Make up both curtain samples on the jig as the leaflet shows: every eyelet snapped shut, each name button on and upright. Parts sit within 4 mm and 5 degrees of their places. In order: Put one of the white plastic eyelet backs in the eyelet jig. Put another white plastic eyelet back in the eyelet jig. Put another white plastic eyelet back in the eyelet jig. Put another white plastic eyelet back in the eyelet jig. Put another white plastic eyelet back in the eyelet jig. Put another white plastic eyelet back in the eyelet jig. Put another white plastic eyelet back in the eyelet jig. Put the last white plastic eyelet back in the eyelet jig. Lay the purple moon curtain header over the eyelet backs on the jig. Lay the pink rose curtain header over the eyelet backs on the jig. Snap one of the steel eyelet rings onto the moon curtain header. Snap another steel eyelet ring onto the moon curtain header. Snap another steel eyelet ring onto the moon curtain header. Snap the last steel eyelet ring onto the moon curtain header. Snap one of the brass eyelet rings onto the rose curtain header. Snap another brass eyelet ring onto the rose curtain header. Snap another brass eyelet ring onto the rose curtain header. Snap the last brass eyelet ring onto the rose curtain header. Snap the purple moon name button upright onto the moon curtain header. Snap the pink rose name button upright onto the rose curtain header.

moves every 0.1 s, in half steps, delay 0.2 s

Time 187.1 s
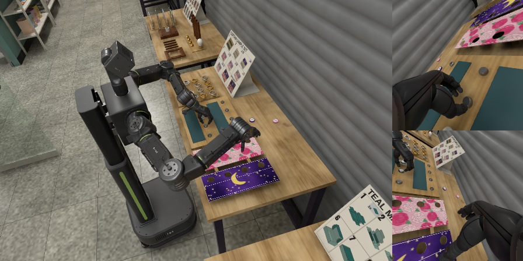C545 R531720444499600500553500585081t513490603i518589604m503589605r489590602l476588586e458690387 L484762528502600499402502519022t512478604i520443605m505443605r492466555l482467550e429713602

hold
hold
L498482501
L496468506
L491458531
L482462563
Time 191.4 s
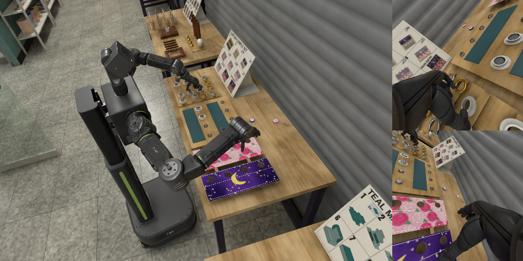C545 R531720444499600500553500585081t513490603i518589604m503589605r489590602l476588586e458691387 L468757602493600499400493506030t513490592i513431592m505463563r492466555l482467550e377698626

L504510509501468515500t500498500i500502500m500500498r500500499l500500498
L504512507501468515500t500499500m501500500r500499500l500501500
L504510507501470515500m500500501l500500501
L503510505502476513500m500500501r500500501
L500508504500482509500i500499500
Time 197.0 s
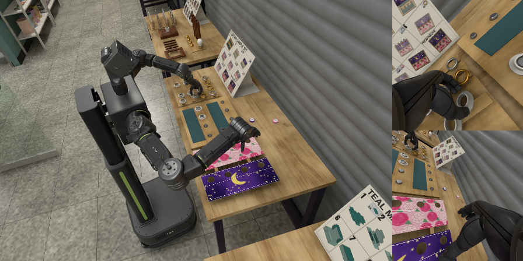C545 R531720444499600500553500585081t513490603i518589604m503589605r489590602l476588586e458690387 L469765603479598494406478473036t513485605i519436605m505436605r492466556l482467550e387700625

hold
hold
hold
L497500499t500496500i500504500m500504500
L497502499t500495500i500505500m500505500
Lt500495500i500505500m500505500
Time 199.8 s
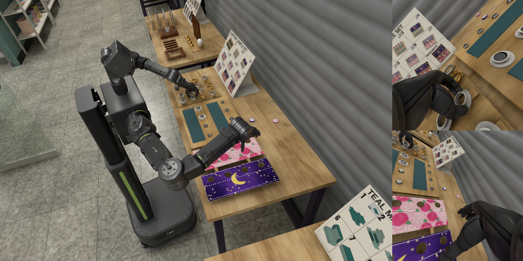C545 R531720444499600500553500585081t513490603i518589604m503589605r489590602l476588586e458690387 L464766598501600500401501484028t513481604i520441605m505440605r492466553l482467548e374702626

L498500501
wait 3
Lt500497500
Lt500499500m500501500
Lt500501500i500499500m500499500
Lt500502500i500498500m500498500
Lt500502500i500497500m500497500
Lt500503500i500497500m500497500
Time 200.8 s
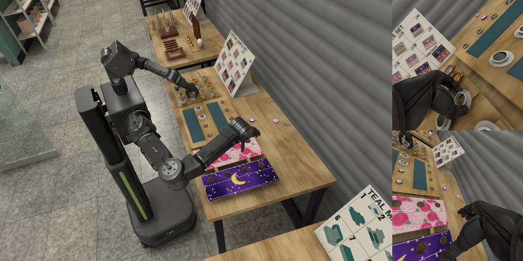C545 R531720444499600500553500585081t513490603i518589604m503589605r489590602l476588586e458690387 L464766598502600500401502484029t513481605i520441605m505440605r492466553l482467548e374702626

Lt500506500i500493500m500494500
Lt500511500i500489500m500487500r500500501l500500501
Lm500488500r500500502
Lm500494500l500500501
Lm500500499l500500502
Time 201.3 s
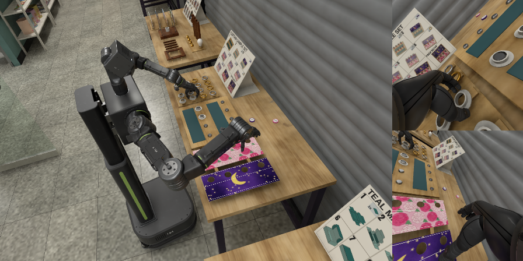C545 R531720444499600500553500585081t513490603i518589604m503589605r489590602l476588586e458690387 L464766599502600500401502484048t513490605i520431606m505429605r492466553l482467548e374702626

Lm500502500
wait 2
L498504501
L500508500
L500510500r500500501
L500510500
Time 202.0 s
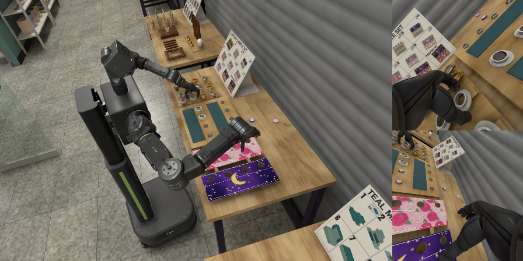C545 R531720444499600500553500585081t513490603i518589604m503589605r489590602l476588586e458690387 L464766599502600500401502484054t513494605i520428605m505428605r492466555l482467550e374702626

L498508501
L497506499
hold
hold
hold
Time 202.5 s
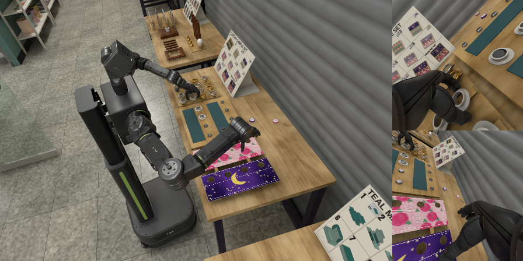C545 R531720444499600500553500585081t513490603i518589604m503589605r489590602l476588586e458690387 L464768599502600500401502484054t513494605i520428605m505428605r492466556l482467550e375702626

Lt500498500i500502500m500503500
Lt500495500i500504500m500505500
Li500504500m500505500
Lt500496500i500504500
Li500501500r500500499l500500499
Li500502500m500501500l501500500
Lt500498500m500502500l500500499
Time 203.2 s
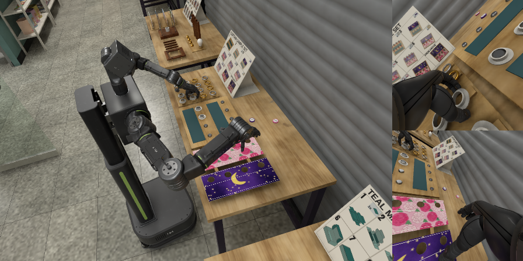C545 R531720444499600500553500585081t513490603i518589604m503589605r489590602l476588586e458690387 L464768598502600500401502484044t513489605i520433605m505433605r492466556l482467550e375703626

Lt500497500r500500499l500500499
Li500501500m500502500r500500498l500500498
Li500502500
Lm500503500
Lt500497500
hold
Lt500498500m500501500
Li500500499
L498498501
L498496501t500499500m500501499r500500501l500500501
L497492499
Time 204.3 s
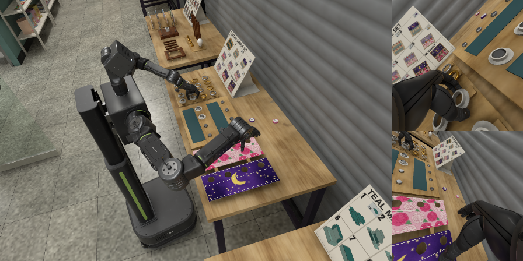C545 R531720444499600500553500585081t513490603i518589604m503589605r489590602l476588586e458690387 L464768599502600500401502484041t513488605i520435605m505434606r492466553l482467548e375702626

L497486499i500500501
L497484499t500497500i500501501m500502500
L498482501
L498482501r499499499l500500499
L498482501
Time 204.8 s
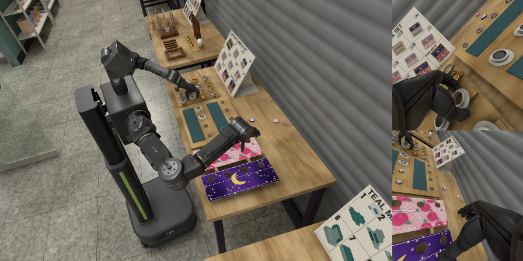C545 R531720444499600500553500585081t513490603i518589604m503589605r489590602l476588586e458690387 L464766598502600500401502484042t513488605i520434605m505434605r492467554l482467549e374702626

L498484501
L498486501t500498500
hold
Lr500500501l500500501
Lm500501500
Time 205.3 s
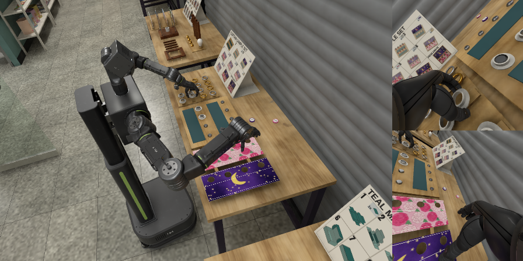C545 R531720444499600500553500585081t513490603i518589604m503589605r489590602l476588586e458690387 L464763599502600500401502484041t513488605i520435606m505434606r491466553l482467548e374701626

Lt500499500
hold
hold
L500492491499502498500
L503484479i500500499e512492501
L509484455500506500500
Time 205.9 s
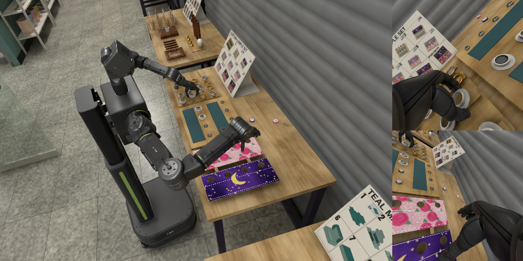C545 R531720444499600500553500585081t513490603i518589604m503589605r489590602l476588586e458690387 L464763599502600500401502484042t513489605i520435606m505434606r491466554l482467549e373701626

L516490434500508500500
L521496412500512500500
L526500398500512500500
L527498391500514500500t500498499e586518489
L528498390499514498500
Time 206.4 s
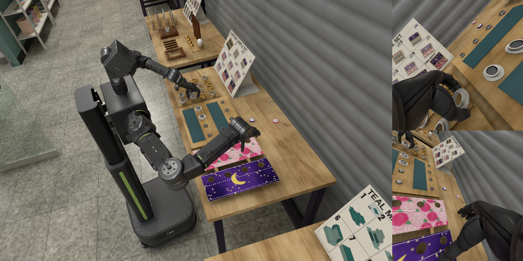C545 R531720444499600500553500585081t513490603i518589604m503589605r489590602l476588586e458690387 L467761589502600500401502488042t513489605i520435605m505434606r491466554l482467549e379701626

L528496390499514498500
L527498391500514500500i500501501
L527498391500514500500t500498500m500502499l501500500e599518467
L528498390500514500500
L529498387499514498500
